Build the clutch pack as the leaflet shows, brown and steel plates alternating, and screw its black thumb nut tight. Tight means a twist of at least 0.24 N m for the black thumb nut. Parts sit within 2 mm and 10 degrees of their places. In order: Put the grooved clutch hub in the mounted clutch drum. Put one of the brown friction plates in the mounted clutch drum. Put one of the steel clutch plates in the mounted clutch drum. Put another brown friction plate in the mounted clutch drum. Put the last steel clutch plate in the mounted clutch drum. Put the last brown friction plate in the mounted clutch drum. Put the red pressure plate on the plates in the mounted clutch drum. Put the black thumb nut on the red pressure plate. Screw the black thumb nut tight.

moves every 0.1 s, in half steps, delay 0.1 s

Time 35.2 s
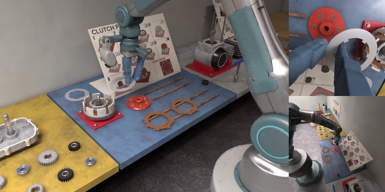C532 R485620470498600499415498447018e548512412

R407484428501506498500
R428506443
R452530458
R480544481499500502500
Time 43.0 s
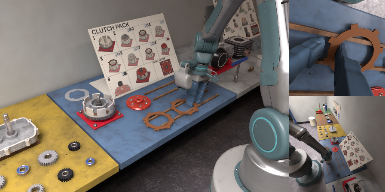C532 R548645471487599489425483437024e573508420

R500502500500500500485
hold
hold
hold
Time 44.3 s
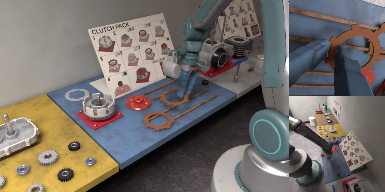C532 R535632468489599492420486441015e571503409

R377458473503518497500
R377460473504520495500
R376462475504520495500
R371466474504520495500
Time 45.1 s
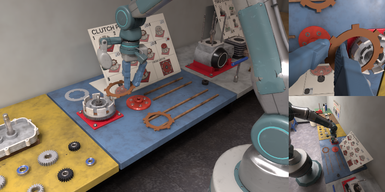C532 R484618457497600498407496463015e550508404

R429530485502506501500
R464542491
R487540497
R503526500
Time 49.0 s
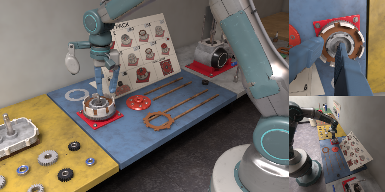C532 R463619448496600498403496474030e538513404

R448490415500572503500
R448498415500578503500
R452512421499580504500
R456526425501580506500
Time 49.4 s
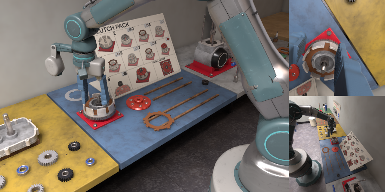C532 R452618431495600501403495524054e535513397

R463542425502580504500
R466552425502578504500
R473560436500566503500
R483560452500550503500
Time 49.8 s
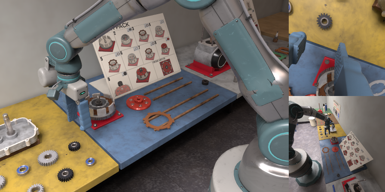C532 R444628416494600506430492571054e529516390

R492552472502528501500
R497538487
R501518498
R504506501
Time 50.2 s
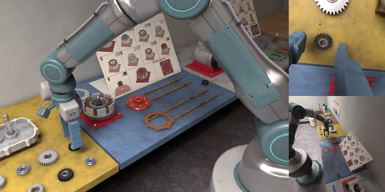C532 R442638411495600508443491582054e523520388

R503498500499500502500
hold
hold
R506508499
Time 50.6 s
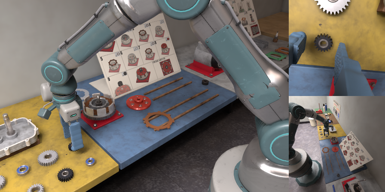C532 R442638411494600507443491582054e522520388

R507518498
R507524498498500499500
R504522498
R503516497
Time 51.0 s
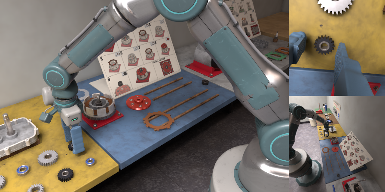C532 R443642411495600507443492582054e521521388

R504510495
R504504498
hold
hold
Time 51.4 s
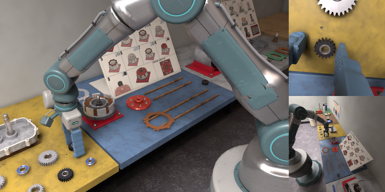C532 R443645411495600506443492582054e520522389

R503496500500500500478
hold
hold
hold
hold
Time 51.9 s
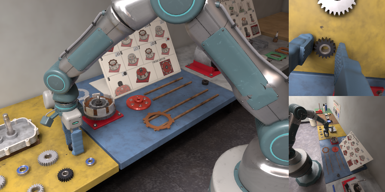C532 R443645410495600507443492582036e520522388

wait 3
R503492497
R502486491
R497486479
R492490470
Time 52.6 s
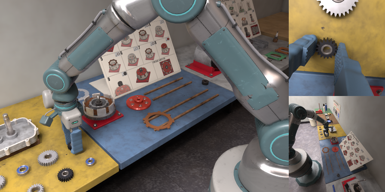C532 R443643409495600507443492582036e520522388

R489496463
R493502465
R496506476
R499506489
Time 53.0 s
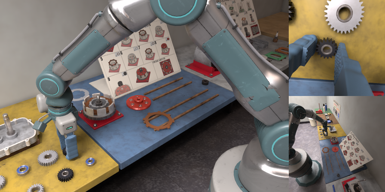C532 R441644402495600507443492582036e519522385

R501502496499500502500
hold
hold
hold
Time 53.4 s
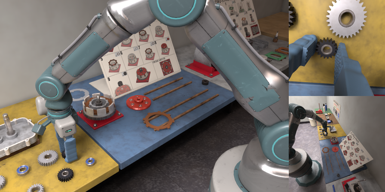C532 R441645401495600506443492582036e519522384

R502498501
R502500501500500500515
R502500501500500500508
R500500503
hold
R500496503
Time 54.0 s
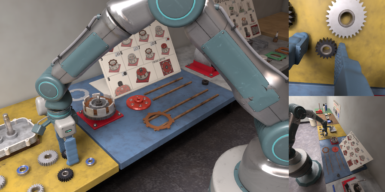C532 R440645402495600506443492582045e518523384

R502490501
R502482501
R499464504
R494452516
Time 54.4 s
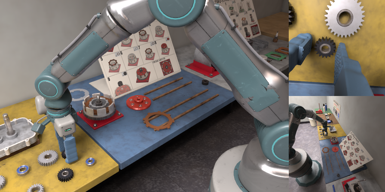C532 R440644402495600506443492582045e519522385

R480456549500498500500
R464472584
R452486611500496500500
R450490620500494500485
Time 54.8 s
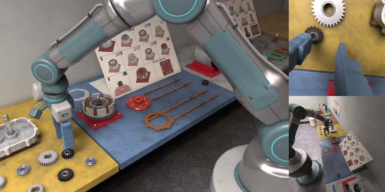C532 R436636411495600506442492581045e519523388

R451492621500494500500
R454492621502494501500
R460494623502492501500
R470496626502492501500
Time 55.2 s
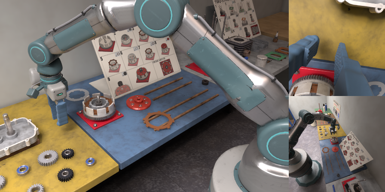C532 R426635435495600505439493579030e512535401

R492502626502492501500
R511506624502494501500
R529504618502494501500
R538504614500494500500
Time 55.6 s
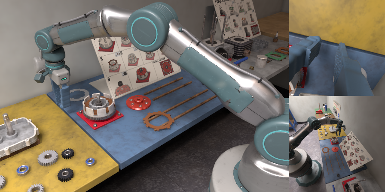C532 R423635460495600505434493575030e508548414

R539504600
R537506583502498501500
R527514551502498501500
R518522528
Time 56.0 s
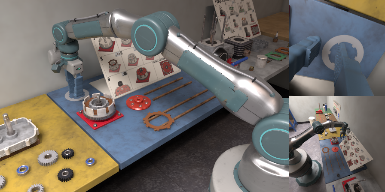C532 R430637481495600504432493573030e510555425

R508520509
hold
hold
hold
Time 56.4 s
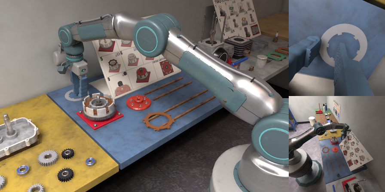C532 R432641485495600505432493573030e511557427

hold
R508504494
R512510489501500498500
R512514489
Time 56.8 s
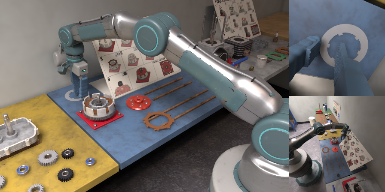C532 R432641484495600505432493573030e511556427

R505516494
R504514498
R503510497
R501504490
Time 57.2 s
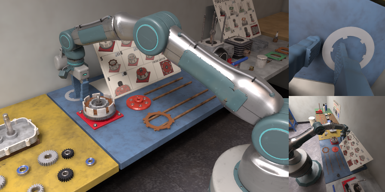C532 R433645483495600505432493573030e511555426

R497500482
R494500469
R490500458
R487500450
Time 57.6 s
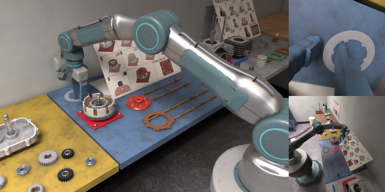C532 R432645479495600505432493573030e511554425

R484500448
R485500446
R485500443
R486500444
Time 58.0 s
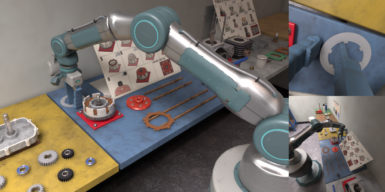C532 R429645469495600506432493573030e510551420

R485500443
R488500446
R486500444
R489500444
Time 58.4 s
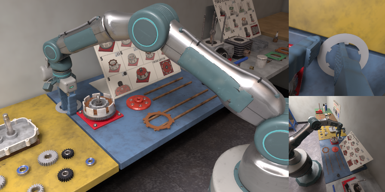C532 R426645459495600506432492573028e508548414

R490502443
R496502439
R501502439
R510502444
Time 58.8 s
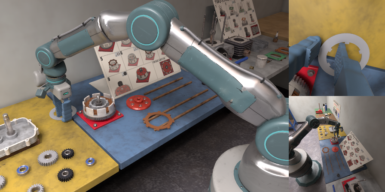C532 R424645447495600506432492573030e508545409

R518502444
R526502446
R532502452
R537502455
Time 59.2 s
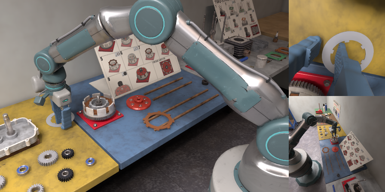C532 R427645437494600506432492573030e510538403

R541502456
R544500456
R546500457
R543500461
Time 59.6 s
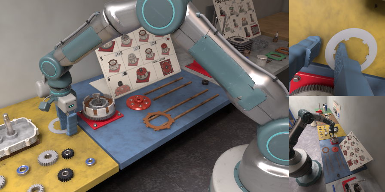C532 R435645429495600505432493573030e514532399

R545502462
R542502462
R542502459
R539500462
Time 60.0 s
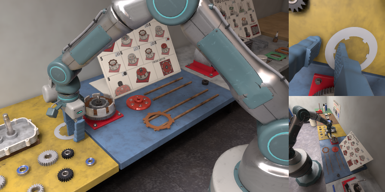C532 R442645421494600506432492573030e519525395

R533500470
R528500476
R522500479
R515500489
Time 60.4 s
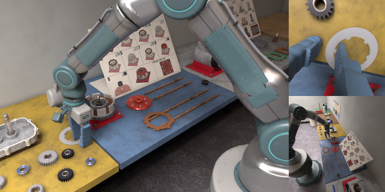C532 R448645416495600506432492573030e522521391

hold
hold
R509500495
R516500487
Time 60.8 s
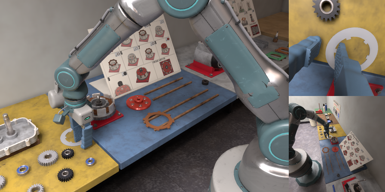C532 R449645415495600505432493573030e523520391

R525500479
R532500477
R540500476
R548500480
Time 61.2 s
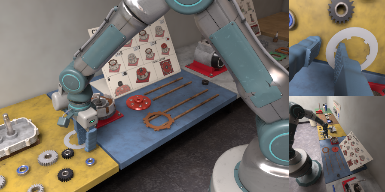C532 R454645411495600506432492573030e525518389

R552500484
R555500491
R555500496
R556502502
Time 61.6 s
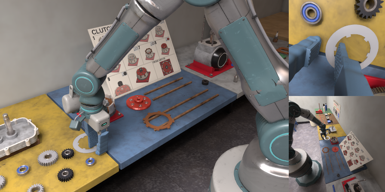C532 R465645408494600505432492573030e533512387

R553502505
R554502504
R560502503
R556502502
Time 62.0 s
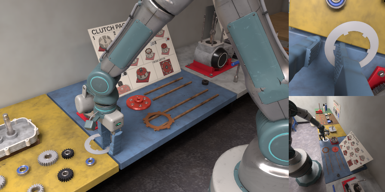C532 R473645408495600505432492573030e537510387

R555502499
R555502494
R557502485
R555502478
